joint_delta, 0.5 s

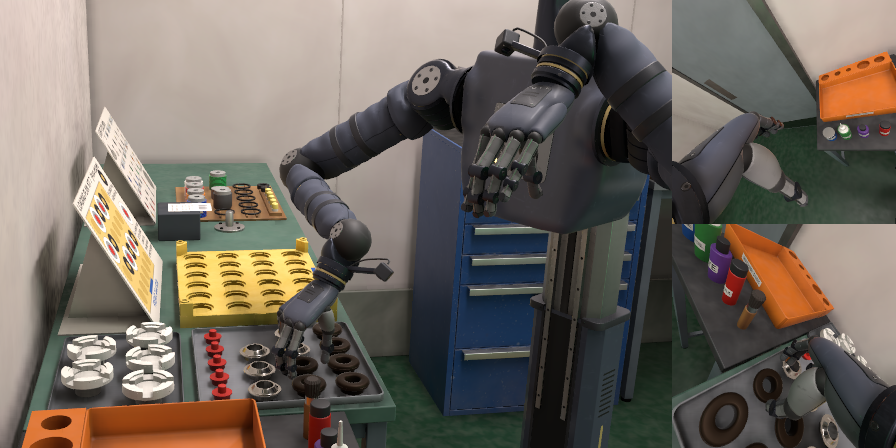R joints 34 52 -75 124 9 -71 76, 417 -172 881, 0 0 -100, 100 4 0, 65, tips 15 7 124, 23 87 126, 6 87 125, -10 40 66, -21 39 59. L joints 71 50 -31 124 67 -115 51, 468 250 1272, 0 0 -100, -100 0 0, 96, tips 15 12 123, 21 -106 124, 4 -106 125, -13 -107 122, -28 -104 102. Torso joints 805. Base. Camera 1276 875 1524, -63 -72 -28, -76 65 3

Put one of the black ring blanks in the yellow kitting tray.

R479491493481471514510499t500500500i500500500r500500500l500500501 B500500500
